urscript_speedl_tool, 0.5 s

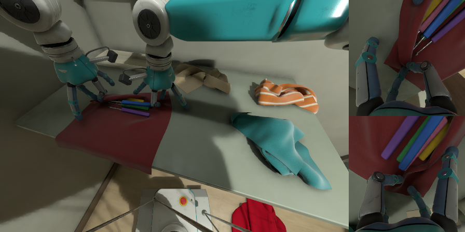R -46 273 277, -7 100 2, 31 0 95, 17, tips 0 -19 116, 90 0 114, 0 11 113, -89 0 114. L -236 248 263, 0 100 0, 96 0 -27, 0, tips 0 7 121, 75 0 122, 0 -4 119, -76 0 122. Base. Head 0 52. Camera 1054, 0 79 61, 100 0 0

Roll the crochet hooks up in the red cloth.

speedl(in_tool([0.000, -0.008, 0.001, 0.00, 0.00, 0.00]), a=5) # right
rq_move(150) # right
set_thumb([0.000, -0.065, 0.024]) # right
set_index([0.014, 0.000, -0.012]) # right
set_middle([0.000, 0.068, 0.040]) # right
set_ring([-0.012, 0.000, -0.010]) # right
speedl(in_tool([0.000, 0.000, 0.000, 0.00, 0.00, 0.00]), a=5) # left
rq_move(255) # left
set_thumb([0.000, 0.000, 0.000]) # left
set_index([0.000, 0.000, 0.000]) # left
set_middle([0.000, 0.000, 0.000]) # left
set_ring([0.000, 0.000, 0.000]) # left
set_base([0.000, 0.000, 0.000])
set_head([0.00, 0.00])
